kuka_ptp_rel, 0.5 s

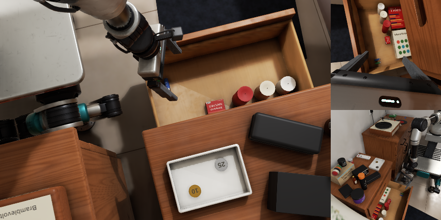R joints 28 82 10 96 29 -26 140, 504 -200 365, 34 -24 -91, -33 -94 12, 128. Torso joints 10. Camera 412 -449 1376, 4 15 -99, 97 -25 0

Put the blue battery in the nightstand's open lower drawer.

PTP_REL {A1 -0.63, A2 -2.24, A3 0.15, A4 2.47, A5 2.88, A6 -2.72, A7 0.88}
GRIP(128.0)
